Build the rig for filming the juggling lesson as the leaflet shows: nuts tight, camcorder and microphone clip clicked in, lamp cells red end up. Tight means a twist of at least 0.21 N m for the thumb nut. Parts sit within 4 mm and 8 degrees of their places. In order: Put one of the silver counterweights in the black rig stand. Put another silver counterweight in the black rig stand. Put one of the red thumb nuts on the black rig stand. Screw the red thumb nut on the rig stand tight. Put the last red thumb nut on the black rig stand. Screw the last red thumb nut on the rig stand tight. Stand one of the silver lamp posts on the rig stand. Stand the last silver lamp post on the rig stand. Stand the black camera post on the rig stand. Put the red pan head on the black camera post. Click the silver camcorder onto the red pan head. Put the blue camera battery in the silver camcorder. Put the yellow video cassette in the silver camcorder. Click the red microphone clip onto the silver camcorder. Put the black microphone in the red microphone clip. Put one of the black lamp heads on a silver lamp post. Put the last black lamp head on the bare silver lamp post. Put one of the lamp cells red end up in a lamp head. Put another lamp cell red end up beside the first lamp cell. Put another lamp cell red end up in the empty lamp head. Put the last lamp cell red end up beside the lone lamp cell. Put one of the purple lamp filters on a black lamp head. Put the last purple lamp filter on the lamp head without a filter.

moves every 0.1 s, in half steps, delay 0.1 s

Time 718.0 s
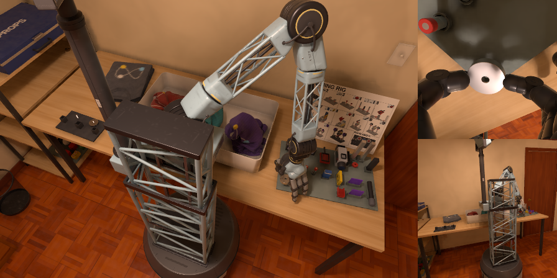C553 R592784408500600500551500414042t500465659i530595676m500530659r470596676e570607444

R500494500
hold
hold
R498488499
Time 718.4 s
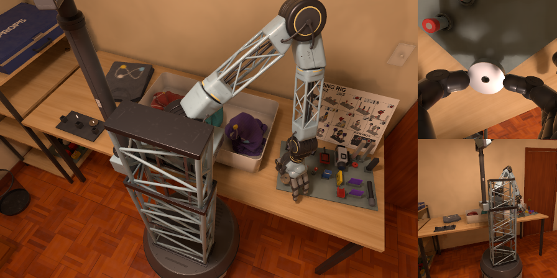C553 R592782408500600500551500414042t500465659i530595676m500530659r470596676e568606445

R500476500
R502456501
R503440499
R502420501
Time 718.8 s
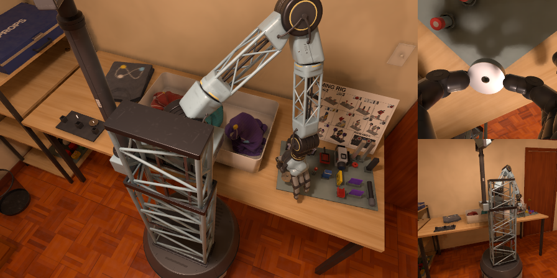C553 R592776408500600501551500414042t500465659i530595676m500530659r470596676e565603447

R500408500
R501400503
R500398509
R493402532e403438509
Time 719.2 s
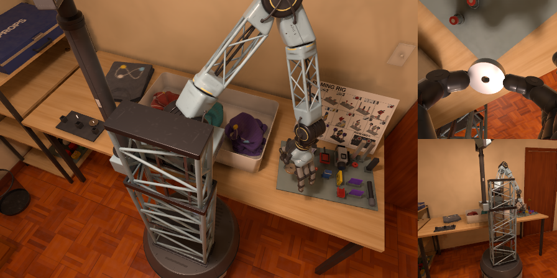C553 R592757408501600501551500414042t500465659i530595676m500530659r470596676e550592451

R485414559500498500500e400436492
R481446586500494500500e414454503
R479476603499488502500
R480494612499482502500
